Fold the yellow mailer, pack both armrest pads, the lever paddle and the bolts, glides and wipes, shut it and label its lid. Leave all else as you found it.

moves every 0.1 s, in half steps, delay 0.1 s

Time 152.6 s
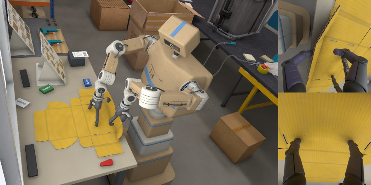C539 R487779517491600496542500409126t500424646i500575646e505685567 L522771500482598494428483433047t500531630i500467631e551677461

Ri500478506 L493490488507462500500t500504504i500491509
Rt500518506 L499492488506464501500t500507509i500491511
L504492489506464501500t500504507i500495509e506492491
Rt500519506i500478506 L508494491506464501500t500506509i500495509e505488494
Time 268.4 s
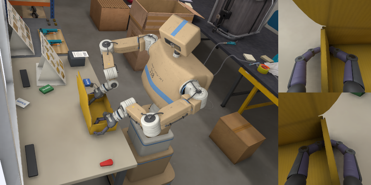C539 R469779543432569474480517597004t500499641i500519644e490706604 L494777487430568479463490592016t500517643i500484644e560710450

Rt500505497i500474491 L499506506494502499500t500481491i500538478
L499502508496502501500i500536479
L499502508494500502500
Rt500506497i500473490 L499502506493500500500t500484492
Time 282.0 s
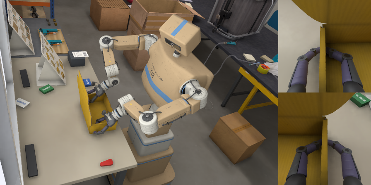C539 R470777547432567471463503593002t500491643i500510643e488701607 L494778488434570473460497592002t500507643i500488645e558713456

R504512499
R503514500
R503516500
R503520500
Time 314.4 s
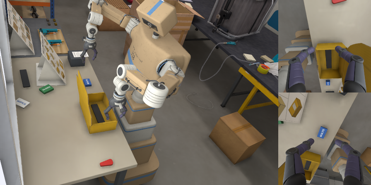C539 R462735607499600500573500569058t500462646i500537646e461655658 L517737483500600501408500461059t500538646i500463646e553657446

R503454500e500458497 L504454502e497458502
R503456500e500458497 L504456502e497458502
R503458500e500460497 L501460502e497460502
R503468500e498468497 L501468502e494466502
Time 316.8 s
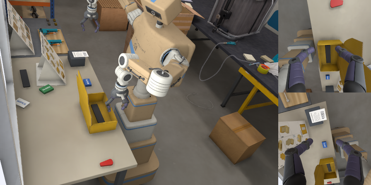C539 R456699642498599510599500516065t500459646i500541646e483620680 L517724483500600501408500461059t500538646i500463646e553643446

R503498500
hold
R504498499
R503496498
hold
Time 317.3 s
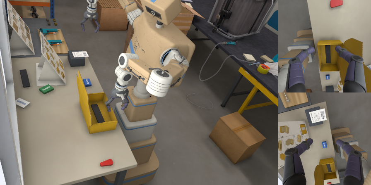C539 R456699642498599511599500516065t500459646i500541646e483620680 L517724483500600501408500461059t500538646i500463646e553643446

hold
hold
R503498500 B500500503
B500499509
B500497518
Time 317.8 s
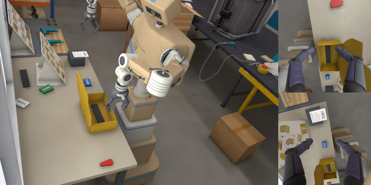C539 R455699641498599511599500517065t500459646i500541646e483620679 L518724483500600501408500461059t500538646i500463646e554643446

B501496528
B501496537
B501495545
B501493553
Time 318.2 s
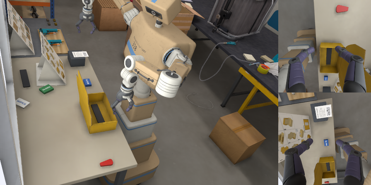C539 R448699632497599510596500526065t500459646i500541646e474620674 L526724481500600501412500452059t500538646i500463646e563643447

B501492560
B501492566
B502491572
B502491574
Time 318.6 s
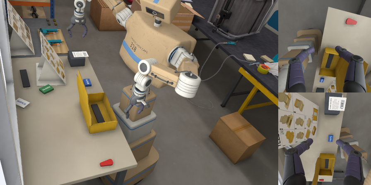C539 R438699612495599510590500544065t500459646i500541646e456620659 L543724478499600501423500436059t500538646i500463646e585643452

B502490578
B502490581
B502490580
B502490580
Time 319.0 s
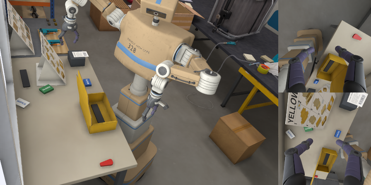C539 R431699588493599508579500562065t500459646i500541646e437620635 L561724479499600501438500422059t500538646i500463646e610643464

B502490577
B502491573
B501492569
B501492563
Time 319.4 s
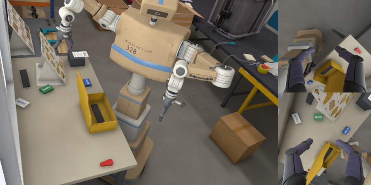C539 R429699560491599507562500579065t500459646i500541646e424620607 L581724485499600500458500409059t500538646i500463646e633643482

B501493556
B501494550
B501495541
B501496532
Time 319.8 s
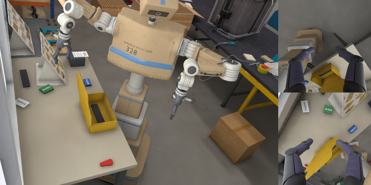C539 R432699540490599505547500588065t500459646i500541646e419620585 L596724493499600500475500403059t500538646i500463646e647643499

B501497524
B500498514
hold
hold
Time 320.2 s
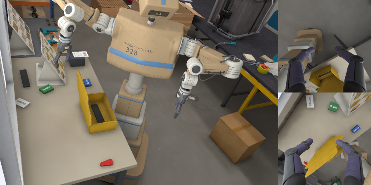C539 R435699531490599504540500592065t500459646i500541646e418620575 L601724496499600500482500402059t500538646i500463646e652643507

hold
hold
R474534505501508502500
R445570506502516503500e478540497
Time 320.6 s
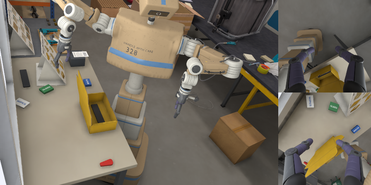C539 R434699531490599504541500591065t500459646i500541646e418620575 L601724496499600500482500402059t500538646i500463646e652643507

R435586506502518503500e478546494
R436588505501518504500
R439586506499518506500
R439584506499518506500
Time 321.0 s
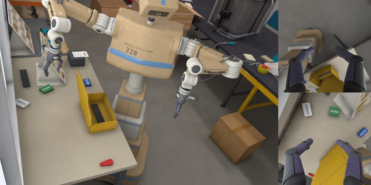C539 R422716532489599508551499586065t500459646i500541646e413630574 L601724496499600500482500402059t500538646i500463646e652643507

R438584507501518504500
R434584509502518506500e486556491
R432580516500518507500e486564495
R437570522499518506500e486564508
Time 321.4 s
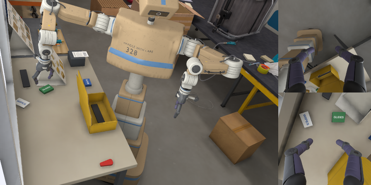C539 R406738533488599512564499577065t500459646i500541646e409642572 L601723496499600500482500402059t500538646i500463646e652643507

R439558536501518504500e488556517
R440546550501518504500e489548526
R441532564501518504500e490536540
R442524579502518506500e488528551
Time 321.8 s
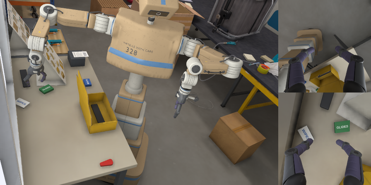C539 R392750542487598515574499567065t500459646i500541646e406654576 L601723496499600500482500402059t500538646i500463646e652643507

R444518585504518505500e493524550
R442516589502518503500
R442516589502518503500
R444514585504518505500
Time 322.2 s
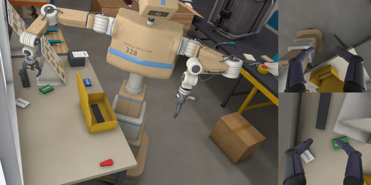C539 R381755559488597519582499557065t500459646i500541646e405659588 L601724497499600500482500402059t500538646i500463646e652643507

R449510578504516505500
R457506570502514503500
R472504549502508503500
R486502528502504503500
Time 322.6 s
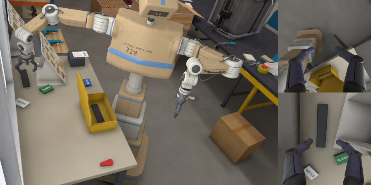C539 R368758577489597523589500546065t500459646i500541646e405662596 L601723496499600500482500402059t500538646i500463646e652643507

R495500514
hold
hold
hold
hold
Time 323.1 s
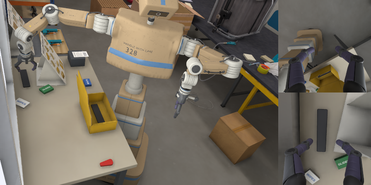C539 R367759580488596523589500545065t500459646i500541646e405662597 L601724496499600500482500402059t500538646i500463646e652643507

hold
R504494499
hold
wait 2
R494528509
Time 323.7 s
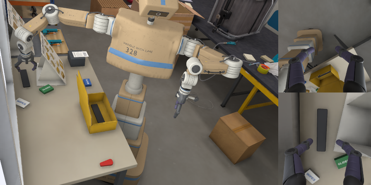C539 R367759579488596524589500545065t500459646i500541646e405662597 L601724496499600500482500402059t500538646i500463646e652643507

R488558514
R485564514e502524453
R487560512e504534459
R490554513e505542466
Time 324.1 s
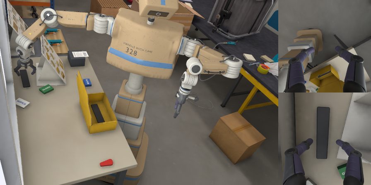C539 R364769581488596524589500545065t500459646i500541646e405665589 L601724496499600500482500402059t500538646i500463646e652643507

R492546509e509542476
R498528507e505526484
Re501508494
hold
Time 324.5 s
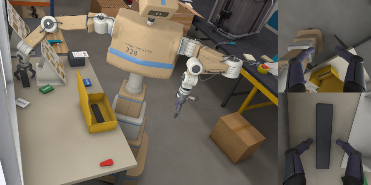C539 R362779583488596524589500545065t500458646i500540646e406672584 L601724496499600500482500402059t500538646i500463646e652643507

Rt500512500i500488501
hold
Rt500512500
Rt500505499i500489499
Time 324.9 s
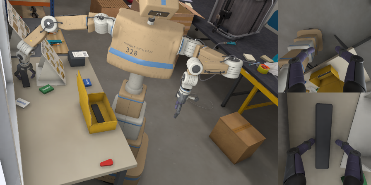C539 R363779583488596524589500545058t500464646i500539647e406672584 L601724496499600500482500402059t500538646i500463646e651643507

Rt500516495i500470492
Rt500527490i500455483
R500496500t500530488i500456480
R504484499t500529489i500459481
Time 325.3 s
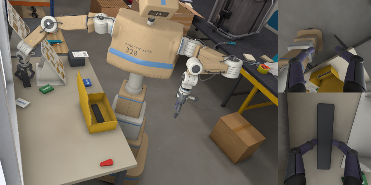C539 R362779583488596524589500545037t500472644i500526645e406672584 L601724496499600500482500402059t500538646i500463646e651643507

R509464496t500530488
R514440492
R520428493
R520430493
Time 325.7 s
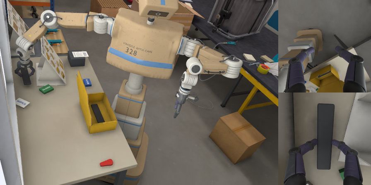C539 R364770581487596523589501545037t500473644i500527645e405667589 L601723496499600500482500402059t500538646i500463646e652643507

R515448494
R509474498
hold
hold
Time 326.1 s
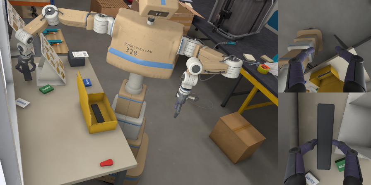C539 R366762580487596523589501545037t500473644i500527645e405663596 L601724496499600500482500402059t500538646i500463646e652643507

hold
R528492464497506500500
R555490426496510501500
R563490410496512501500
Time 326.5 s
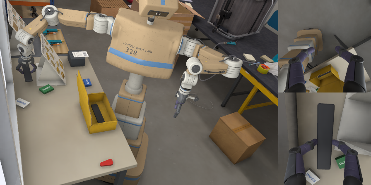C539 R370762575488597522590501543037t500473644i500527645e405663595 L601723497499600500482500402059t500538646i500463646e652643507

R561492412496512501500
R564490412494512499500
R565488416494512499500
R564484419494512499500
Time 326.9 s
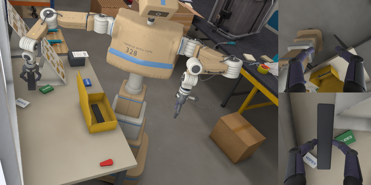C539 R383760555490597520594503534037t500473644i500527645e405663585 L601724496499600500482500402059t500538646i500463646e652643507

R564478425496510498500
R562466436497508500500
R561454452e509480458
R562438463500498500500e508460464
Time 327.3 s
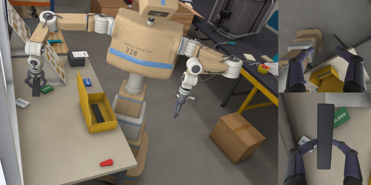C539 R396755539491598518596504527037t500473644i500527645e407663574 L601724496499600500482500402059t500538646i500463646e652643507

R565426476502496499500e510448470 Le499498498
R565418484503494498500e512434473
R562408486503492498500e520420470
R560408490504494499500e526418471
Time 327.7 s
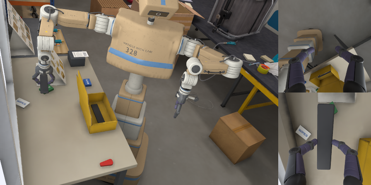C539 R410739533490598518595504531037t500473644i500527645e409652568 L601724496499600500482500402059t500538646i500463646e652643507

R562408489504494499500e533416470
R563410490504494499500e536420475
R561410492504494499500e540424477
R561408492504494499500e547424480
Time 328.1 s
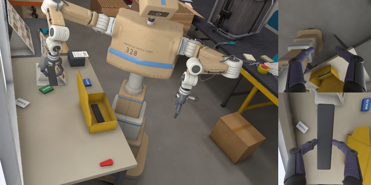C539 R423719530489597519593504536037t500473644i500527645e414634564 L601724496499600500482500402059t500538646i500463646e651643507

R563414490505492496500e551428482
R570424490505492496500e561428482
R577436492503494498500e568428481
R587450492503496498500e566446478
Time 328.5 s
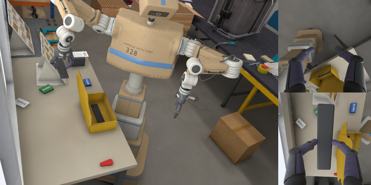C539 R437702528488597521591503540037t500473644i500527645e425618561 L601724496499600500482500402059t500538646i500463646e651643507

R594462492503498498500e559468468
R603476490505498496500e556482461
R607486490505498496500e558488454
R606494491503498498500
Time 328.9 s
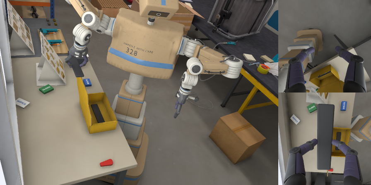C539 R458695525487596523591502542037t500473644i500527645e438609556 L601724496499600500482500402059t500538646i500463646e651643507

R601502492503498498500
R594516492504498495500
R580532493
R564554495
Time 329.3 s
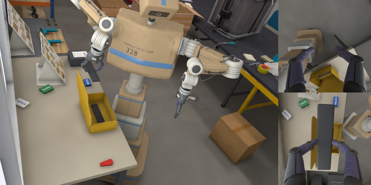C539 R476696523487596525590501543037t500473644i500527645e450609546 L601724496499600500482500402059t500538646i500463646e651643507

R552572499
R537586502498502497500
R528598507
R523602508498502497500
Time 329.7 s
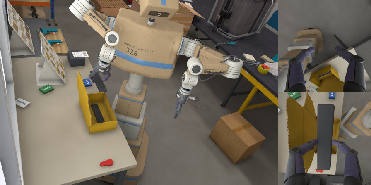C539 R487711522487596525591501542037t500473644i500527645e456618535 L601724496499600500482500402059t500538646i500463646e652643507

R522600506
R522602506499502498500
R522604506499504498500
R521596504e527572472
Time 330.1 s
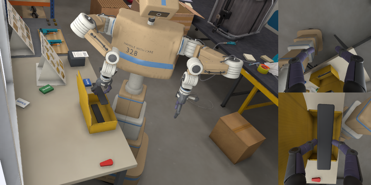C539 R493737523488596526591500540037t500473644i500527645e460634525 L601724496499600500482500402059t500538646i500463646e652643507

R517580502496502498500e528558481
R512554503
R508526504
R502510503
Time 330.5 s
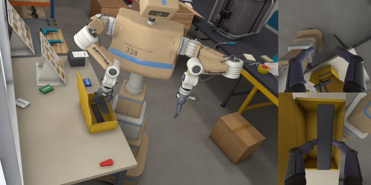C539 R497753523489596525592500539037t500473644i500527645e466647520 L601724496499600500482500402059t500538646i500463646e652643507

R500504503
hold
hold
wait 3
R495498504
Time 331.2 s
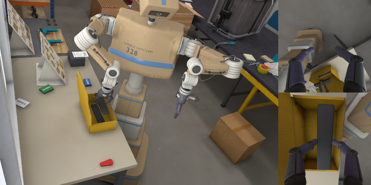C539 R497754524489596524592500539037t500473644i500527645e466649520 L601724496499600500482500402059t500538646i500463646e652643507

hold
hold
hold
R494528502
R489560498e498562497
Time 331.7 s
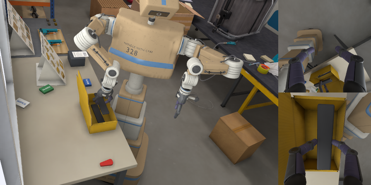C539 R497754524489596524592500539037t500473644i500527645e466649520 L601724496499600500482500402059t500538646i500463646e652643507

R488568497e495574496
R489564498e494568502
R493556500e498558504
R497544502
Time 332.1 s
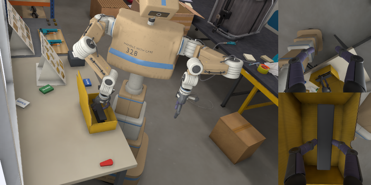C539 R495767523489596525592500539037t500473644i500527645e465663519 L601724496499600500482500402059t500538646i500463646e652643507

R498524501
R498506501t500522493i500467487
Rt500508498i500488497
Rt500499500i500501500
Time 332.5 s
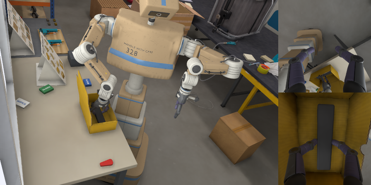C539 R494775523489596525592500539037t500473644i500527645e466669520 L601724496499600500482500402059t500538646i500463646e652643507

Rt500497500i500503500
Rt500495500i500504500
Rt500493501i500506501
Rt500494501
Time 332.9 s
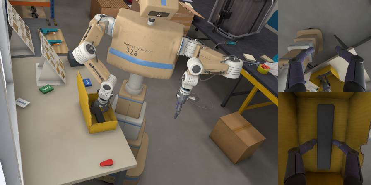C539 R494775523489596524592500539044t500470645i500530646e466669520 L601724496499600500482500402059t500538646i500463646e652643507

hold
hold
Ri500501500
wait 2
R505450504
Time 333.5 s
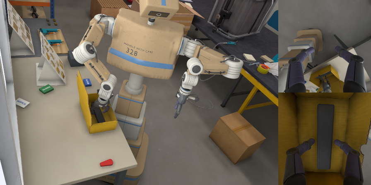C539 R494775523489596524592500539055t500464646i500535646e466669520 L601724496499600500482500402059t500538646i500463646e652643507

R509404506
R509388508
R506388511500498500500
R496390511500494500500e488418511
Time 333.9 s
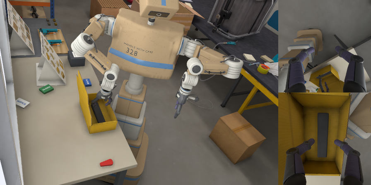C539 R496759523490597524592500539055t500464646i500535646e463657520 L601724496499600500482500402059t500538646i500463646e652643507

R485390514501492502500
R481392514503490500500
R481394514503490500500
R481394514501490502500e489408538
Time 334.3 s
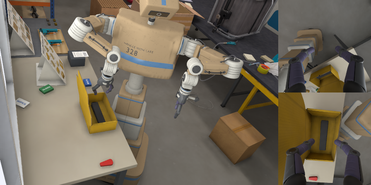C539 R494735525489597523590500544055t500464646i500535646e458640524 L601724496499600500482500402059t500538646i500463646e652643507

R481394514501490502500e490404547
R481396514503490500500e487420550
R475398514503490500500e489420558
R463414510503490500500e484432559
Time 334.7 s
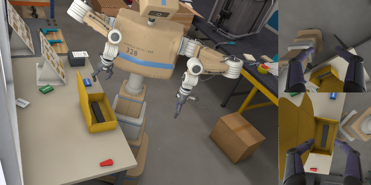C539 R490713528487597521586501551055t500464646i500536646e454621534 L601724496499600500482500402059t500538646i500463646e652643507

R449430508503492500500t500494500i500506500e476452555
R434450505502490499500e472462556
R420468500502490499500e467474550
R406484498502490499500t500494500i500506500e460492540
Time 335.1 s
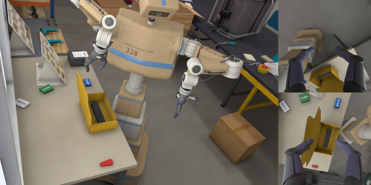C539 R477697529486597521581499558064t500459646i500540647e448608547 L601724496499600500482500402059t500538646i500463646e652643507

R398498497500490500500t500495500i500506500
R393506498500490500500t500492500i500508500
R394510499500490500500t500495500i500505500
R401520502500488500500t500493500i500508500
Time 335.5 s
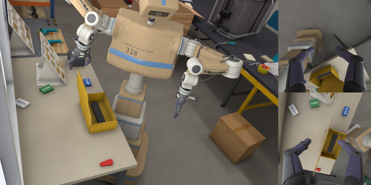C539 R455697528487597521577497564078t500452646i500547647e437609556 L601724496499600500482500402059t500538646i500463646e652643507

R410530507498488501500
R422546516498490504500e464528515
R432560526499492506500
R442572533498492504500
